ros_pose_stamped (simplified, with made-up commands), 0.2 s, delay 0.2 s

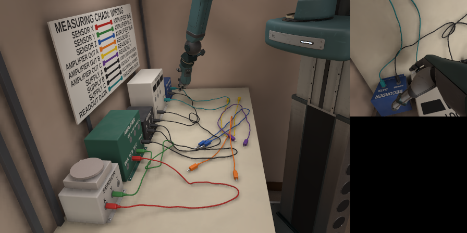R 269 -588 132, 13 -90 -41, 14 43 -89, 65, tips 15 -8 124, 15 100 125, 6 44 74. Base. Camera 711 651 567, -28 -86 -44, -93 35 -9
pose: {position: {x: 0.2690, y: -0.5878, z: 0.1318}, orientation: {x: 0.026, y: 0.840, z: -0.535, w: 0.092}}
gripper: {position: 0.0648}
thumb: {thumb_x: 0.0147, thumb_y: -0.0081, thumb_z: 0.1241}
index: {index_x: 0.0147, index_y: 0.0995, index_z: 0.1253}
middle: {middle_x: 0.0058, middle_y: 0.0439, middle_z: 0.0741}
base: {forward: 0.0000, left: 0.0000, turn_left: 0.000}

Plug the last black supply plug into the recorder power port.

pose: {position: {x: 0.2712, y: -0.5980, z: 0.1028}, orientation: {x: 0.026, y: 0.840, z: -0.534, w: 0.094}}
gripper: {position: 0.0432}
thumb: {thumb_x: 0.0148, thumb_y: 0.0029, thumb_z: 0.1241}
index: {index_x: 0.0151, index_y: 0.0769, index_z: 0.1257}
middle: {middle_x: 0.0058, middle_y: 0.0439, middle_z: 0.0740}
